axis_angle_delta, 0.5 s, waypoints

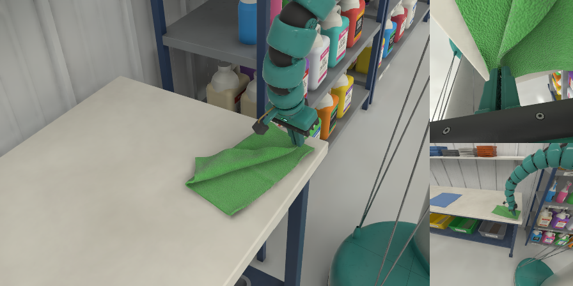R 483 61 44, -27 -19 -94, 58 -82 0, 3. Camera 831 920 769, -13 -77 -62, -98 21 -5

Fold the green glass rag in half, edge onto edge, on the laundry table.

position: -0.4 0.3 -1.7; rotation: 0.23 -0.67 -0.71 1.8; gripper: 3.8
